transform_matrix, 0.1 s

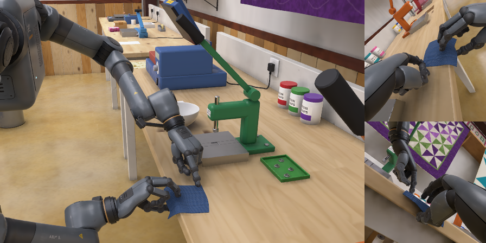R 421 -196 -3, 89 1 -46, 46 1 89, 33, tips 17 23 124, 26 73 124, 6 72 125, -13 40 67. L 491 -100 4, 5 -11 -99, -42 90 -12, 0, tips 35 -77 94, 30 -110 121, 6 -40 65, -13 -37 60. Camera 257 -935 524, 24 89 -38, 97 -26 0
right matrix: -0.009 0.460 0.888 0.421 1.000 0.005 0.007 -0.196 -0.001 0.888 -0.460 -0.003; gripper: 0.033; thumb: 0.017 0.023 0.124; index: 0.026 0.073 0.124; middle: 0.006 0.072 0.125; ring: -0.013 0.040 0.067
left matrix: -0.907 -0.419 0.049 0.491 -0.422 0.900 -0.111 -0.100 0.003 -0.121 -0.993 0.004; gripper: 0.000; thumb: 0.035 -0.077 0.094; index: 0.030 -0.110 0.121; middle: 0.006 -0.040 0.065; ring: -0.013 -0.037 0.060

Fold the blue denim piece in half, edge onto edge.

right matrix: -0.009 0.460 0.888 0.419 1.000 0.005 0.008 -0.196 -0.001 0.888 -0.460 0.001; gripper: 0.025; thumb: 0.017 0.028 0.124; index: 0.026 0.069 0.124; middle: 0.006 0.067 0.125; ring: -0.013 0.040 0.066
left matrix: -0.907 -0.420 0.044 0.492 -0.422 0.901 -0.098 -0.100 0.001 -0.108 -0.994 0.002; thumb: 0.035 -0.077 0.095; index: 0.030 -0.107 0.121
